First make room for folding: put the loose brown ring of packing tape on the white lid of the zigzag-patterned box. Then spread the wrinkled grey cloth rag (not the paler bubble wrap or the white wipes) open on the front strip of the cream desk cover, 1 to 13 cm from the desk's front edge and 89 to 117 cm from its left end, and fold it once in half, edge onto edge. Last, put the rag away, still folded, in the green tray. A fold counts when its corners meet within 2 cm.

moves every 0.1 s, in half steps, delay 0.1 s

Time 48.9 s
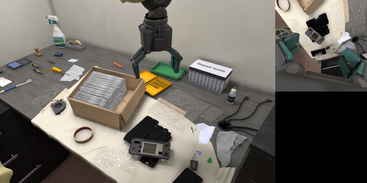C538 R511585379500600500598500519112e398494352

hold
Re506486491
Re518466476
R500498498e526452466
Re529450462
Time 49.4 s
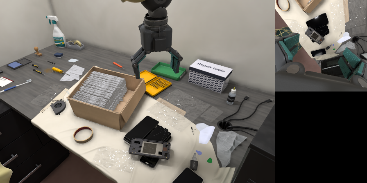C538 R511585379500600500598500519112e401488348

Re529452462
Re531456463
Re533456463
Re535458462
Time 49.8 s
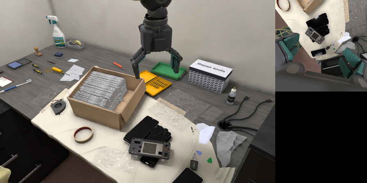C538 R511585379500600500598500519112e408478339

Re537460462
Re539462461
Re539464461
Re540466463
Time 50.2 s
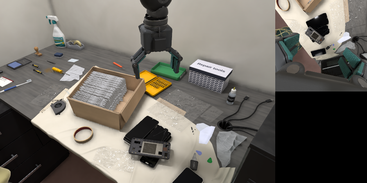C538 R511585379500600500598500519112e414471333

R489504498500502500494e526474468
R467516498502504500500e498488478
R443530499506506501500
R424542499508508500500
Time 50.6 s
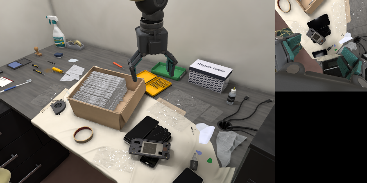C538 R505589379500600502599499516106e417466326

R412550497510508500500e453502479
R407552496510510500500e471490465
R405552495511510502500e497476454
R405552495511510502500e498480460
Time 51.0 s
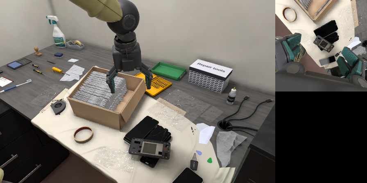C538 R487599379501600508600498510106e410466322

R405554497511510502500e500484467
R404554499511510502500e512484471
R404552497511510502500e512488479
R405552497511510502500e504492489
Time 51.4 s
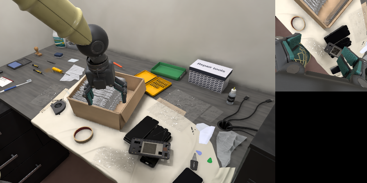C538 R463612378502599517600498501106e409463314

R404554499513510502500e512496500
R404558501513510502500e537494511
R422550499511508502500e568490521
R451536500507506503500e583488526
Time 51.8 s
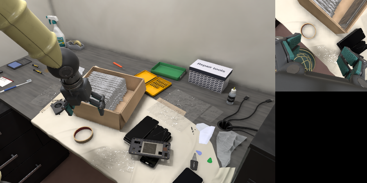C538 R444625378504597525600498493106e413462316

R472526504505504503500
R478522504
R480522502502502502500e644502538
R478522502502502502500e660512543
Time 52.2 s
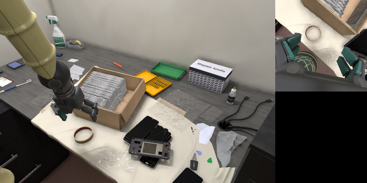C538 R439630379504596527600499491106e428461321

R480522504504502501500e625522544
R475536509504502501500e601542563
R466564515e593572597
R473578520e585588605
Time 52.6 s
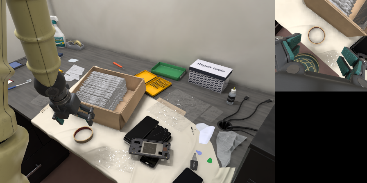C538 R433637380504596529599499488106e456466332

R489570518e572582585
R498544511
R498516502
hold
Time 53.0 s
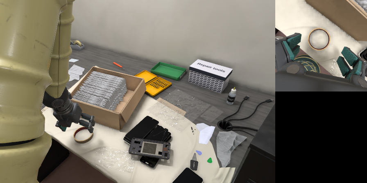C538 R431650383504596529599499488106e469482350

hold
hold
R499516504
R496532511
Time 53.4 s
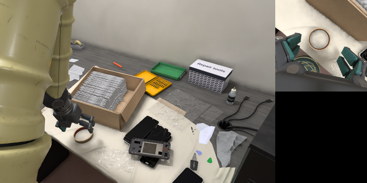C538 R431651384504596529599500489106e471484352

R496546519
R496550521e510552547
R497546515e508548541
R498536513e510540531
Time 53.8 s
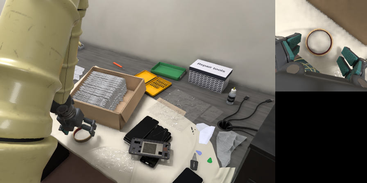C538 R430662388504596529599499488106e472495362

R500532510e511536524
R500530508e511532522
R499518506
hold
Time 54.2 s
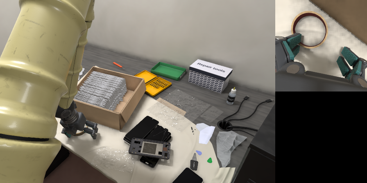C538 R430667390504596529599500489106e474501366

hold
R502482500
R500460500
R496448501e468442462
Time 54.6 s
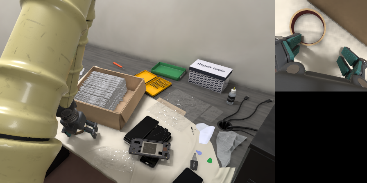C538 R431665390503596529599500488106e474500365

R489448508e454442462
R477464527e438456476
R466484544e425478493
R466506544e436500509
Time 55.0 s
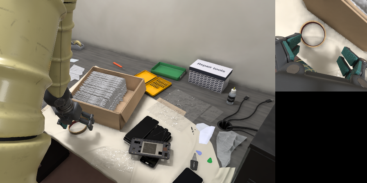C538 R427656394504596529599500488106e465489358

R472518534e459516520
R486530519e494532530
R497540507e519544535
R500544502e528548535
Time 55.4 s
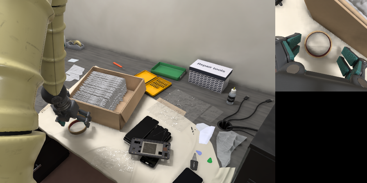C538 R422662400504596529599499488106e457494364

R500540500e525544532
R498524498e516526519
Re507510507
hold
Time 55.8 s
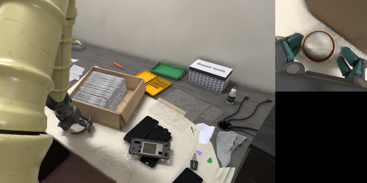C538 R422668400504596529599500488106e460500368

hold
R500482500
R500462500
R500450500e472448461
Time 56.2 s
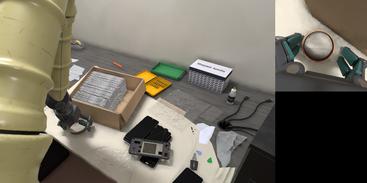C538 R422665400504596529599500489106e460499367

R498452500
R493476507
R490504512
R494528509
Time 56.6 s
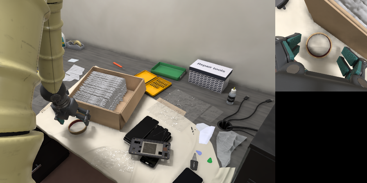C538 R421658401504596529599500488106e454490360

R496538503
R498540500
R500536502e516538527
R500522500
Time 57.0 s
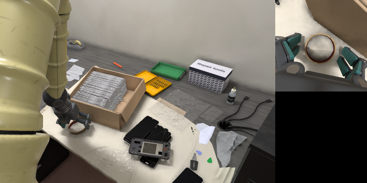C538 R421667402504596529599499488106e457499368

hold
hold
hold
R500500500500500500468
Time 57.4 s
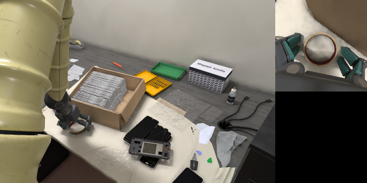C538 R421668402504596529599500488106e457500368

hold
hold
hold
hold
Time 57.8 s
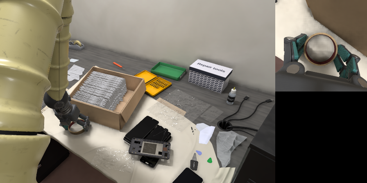C538 R421667402503596529599500489085e457499368

R500504502
hold
hold
R500484502
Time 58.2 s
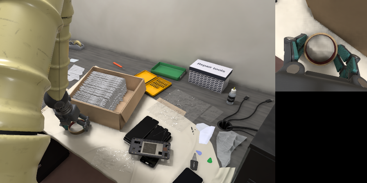C538 R421667402503596529599500489085e457499368

R500462500
R497436496e461434451
R497418496e439416431
R497404496e427408413
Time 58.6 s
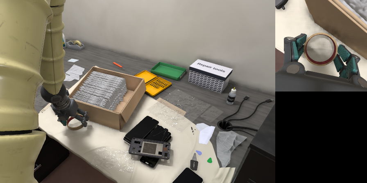C538 R420654402503596529599500489085e451487358

R500398498e480418412
R509396504e562438424
R526398509e620458435
R551412518498504500500e638478446
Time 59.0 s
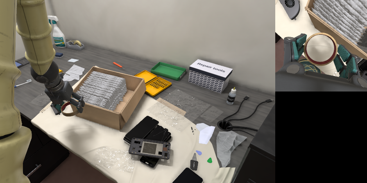C538 R423632402504595529599500489085e460472340

R569430527500510500500e627494454
R585456536500514500500e602504467
R596478540500514500500e567506478
R599492543500512500500e557512489
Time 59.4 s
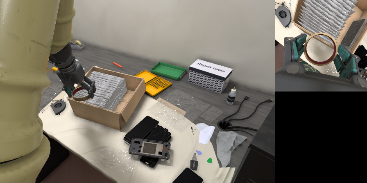C538 R438621408505596529598500481085e479472334

R599498543500512498500e560518494
R600502543502512498500e560524496
R602504543502512500500e560526494
R602502541500512498500e558526494
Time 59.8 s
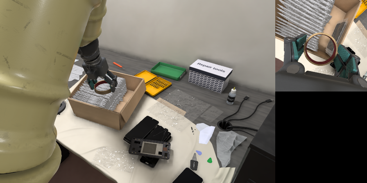C538 R461621417508596528596500472085e494476331

R600502541500512498500e555528497
R599502543502512498500e553528498
R600502543502512498500e551530498
R600502543502514500500e546532497
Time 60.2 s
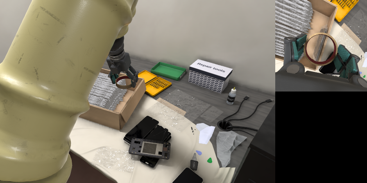C538 R483622426510596527593500464085e508483330

R600502543502514500500e545534499
R600502541502512498500e543534500
R600502541502510498500e539536502
R599502543500512498500e538538505
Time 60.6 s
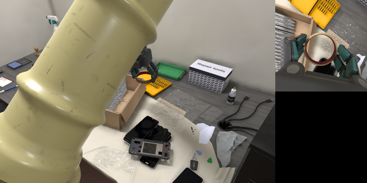C538 R508623437513596526589500455085e522493329

R599500543500512500500e536538507
R598502541502512500500e532538508
R598502541502512498500e529540511
R600500541502512498500e525542513
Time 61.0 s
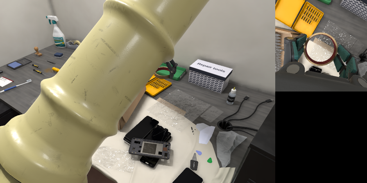C538 R528624445515596524585500447085e528500331

R599500543502512498500e524544516
R599502543502512498500e522546518
R598502541502512498500e517548523
R598500541502512500500
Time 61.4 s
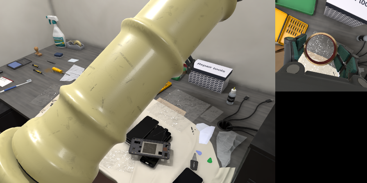C538 R551624454517596523580500440085e534511334

R598500541502512500500
R592500541502510498500
R585502538502510498500e503552534
R569500531502508498500e504548528
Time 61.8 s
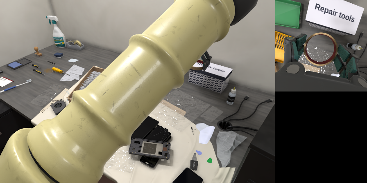C538 R572625463519596521575500433085e537522340

R551498522502506498500
R525496513
hold
hold
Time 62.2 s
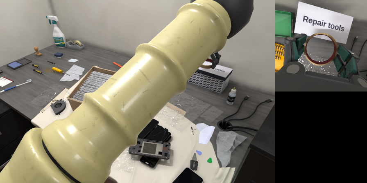C538 R583626467520596521572500430085e537529345

hold
R495496503
R503504514
R513514522
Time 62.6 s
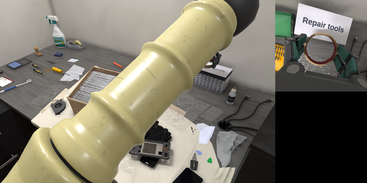C538 R584626469520596521572500430085e535529346

R520520529
R527522531
R529526533
R529528531
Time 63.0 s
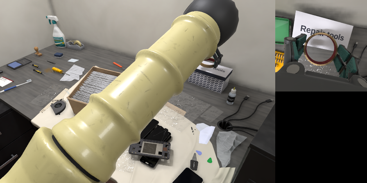C538 R590631476520596520572499430085e532541355

R528526529
R523522522
R517518515
R507510507
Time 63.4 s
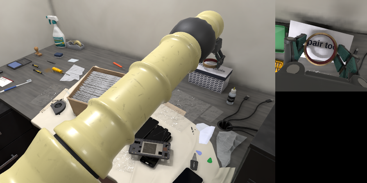C538 R596635482520596520572500430085e527555364

hold
hold
R493496493
hold
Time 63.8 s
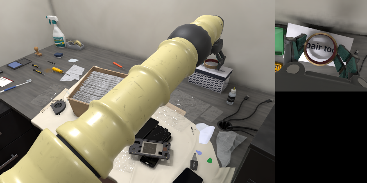C538 R597636482521596521572500431085e527556364

hold
R491506494
R491516494
R491522494
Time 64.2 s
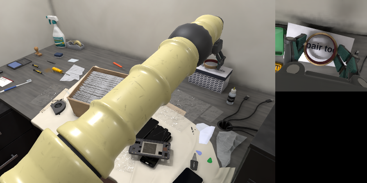C538 R597637482521596521572500431085e527556364

R491520494
R493512493
R493504493
hold
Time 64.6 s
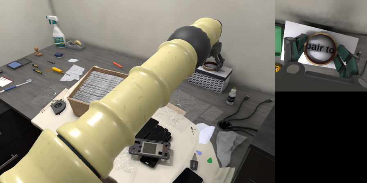C538 R596640482521596521572500431085e527558365

hold
hold
R497504495500500500521
hold
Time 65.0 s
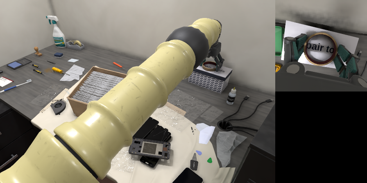C538 R596640482521596521572500430085e527559365

hold
hold
R497498495
R492482489
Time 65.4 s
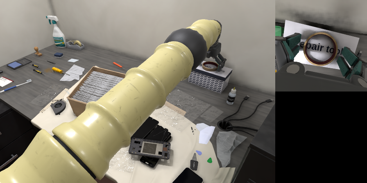C538 R596640482521596521572500431106e526560365

R487462484
R477444476e526454468
R467438470e532448459
R467444468
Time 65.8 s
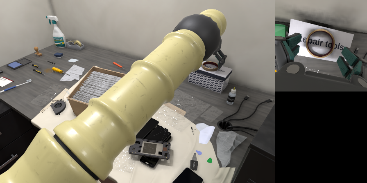C538 R593632479521596521572500430106e530550360

R468456474
R476474482
hold
hold
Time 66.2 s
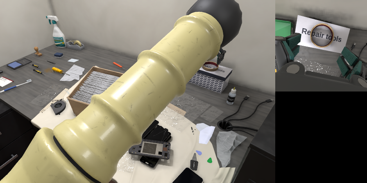C538 R589625475521595521572500431106e534537352

hold
hold
hold
R497502496
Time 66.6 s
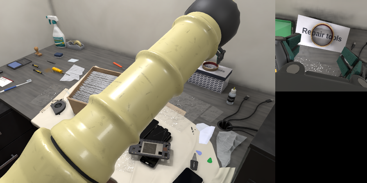C538 R588625475521596521572500430106e534538352

hold
R497502496
hold
hold
hold
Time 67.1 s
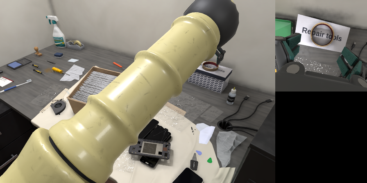C538 R588625474521596521572500430106e534538352

hold
R493502495500502500500
R484508493500502502500
R475512489499504504500e495508507
R470518484499506506500e491500508
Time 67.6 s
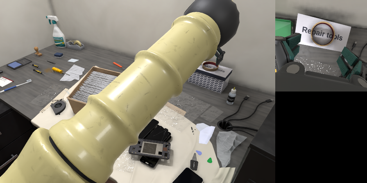C538 R587626474520596521571500430106e534538352

R461524477497506507500e493498506
R459528468496510509500e495496503
R459532457496514511500e494492501
R462536444496518511500e497488496
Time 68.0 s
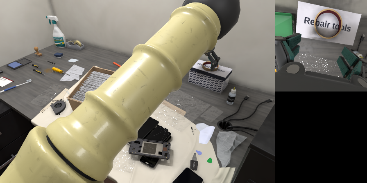C538 R581632469516597518567503426106e532531351

R466538431494522511500e497486496
R474540420492526512500e494482493
R483540407492530512500e496480491
R493536395492534512500e499478486
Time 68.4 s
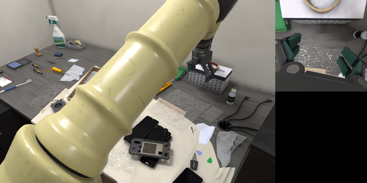C538 R574640455510599513553506415106e529522348

R501532385492538512500e500476482
R508530380492540510500e502474479
R514526377492542510500e502472477
R519520374493544507500e499470476
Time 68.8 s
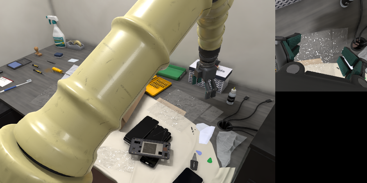C538 R573647427505600506523505403106e526509342

R522516375493544507500e497468474
R521512382495544505500e495468475
R519506390495542503500e493468475
R510500400495536503500e492472479
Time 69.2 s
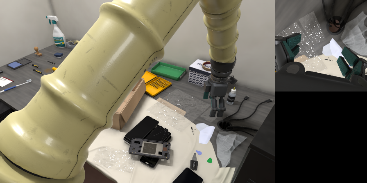C538 R577650400501600502489502401106e525502335

R505494415496530503500e493476483
R503494432498524500500
R502494449498518500500
R500496469498512500500
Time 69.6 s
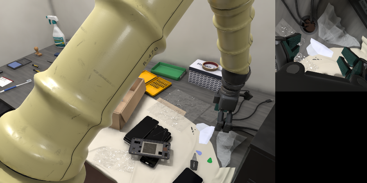C538 R579650383500600501468501405106e524496331

R500498488
hold
hold
hold
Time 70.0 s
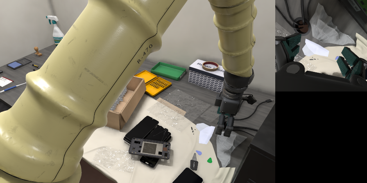C538 R579649380500600500464500407106e524496331

hold
hold
hold
R494492501
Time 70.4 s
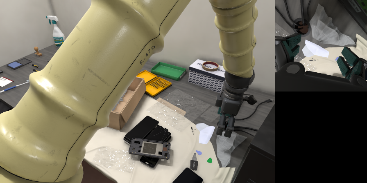C538 R579650380500600500464500407106e524496331

hold
hold
hold
hold
